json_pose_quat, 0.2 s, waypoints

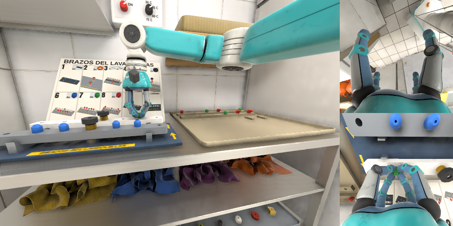R 505 -172 60, 1 0 -100, 93 38 1, 11, tips 0 -13 123, 12 0 123, 0 12 123, -13 0 123. L 296 341 126, -1 0 -100, 0 -100 0, 126, tips 0 73 123, 73 0 123, 0 -73 123, -73 0 123. Base. Head -34 12. Camera 155 -53 135, 81 -55 -20, -56 -83 0
{"right": {"position": [0.505, -0.172, 0.060], "rotation": [0.004, 0.559, 0.829, 0.001], "gripper": 0.011, "thumb": [0.000, -0.013, 0.123], "index": [0.012, 0.000, 0.123], "middle": [0.000, 0.012, 0.123], "ring": [-0.013, 0.000, 0.123]}, "left": {"position": [0.296, 0.341, 0.126], "rotation": [0.000, 1.000, 0.000, -0.003], "gripper": 0.126, "thumb": [0.000, 0.073, 0.123], "index": [0.073, 0.000, 0.123], "middle": [0.000, -0.073, 0.123], "ring": [-0.073, 0.000, 0.123]}, "base": [0.000, 0.000, 0.000], "head": [-0.599, 0.203]}

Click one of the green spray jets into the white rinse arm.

{"right": {"position": [0.505, -0.172, 0.053], "gripper": 0.000, "thumb": [0.000, -0.003, 0.118], "index": [-0.002, 0.000, 0.115], "middle": [0.000, -0.003, 0.115], "ring": [0.002, 0.000, 0.116]}}
